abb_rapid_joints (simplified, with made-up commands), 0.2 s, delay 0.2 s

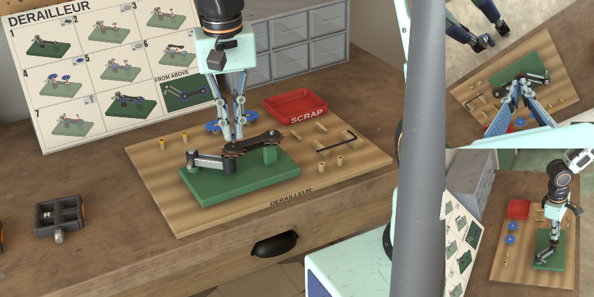R joints 10 18 29 114 -11 51 -138, 438 114 1010, 0 0 -100, 28 96 0, 6. Torso joints 375. Base. Camera -425 452 1555, 79 -29 -53, -40 -91 -9
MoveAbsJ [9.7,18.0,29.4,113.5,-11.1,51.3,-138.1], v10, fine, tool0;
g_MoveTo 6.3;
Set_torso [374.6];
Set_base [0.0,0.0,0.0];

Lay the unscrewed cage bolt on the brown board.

MoveAbsJ [8.7,13.7,22.3,116.7,-6.6,50.7,-108.1], v150, fine, tool0;
g_MoveTo 0.0;
Set_base [0.0,-0.1,0.0];
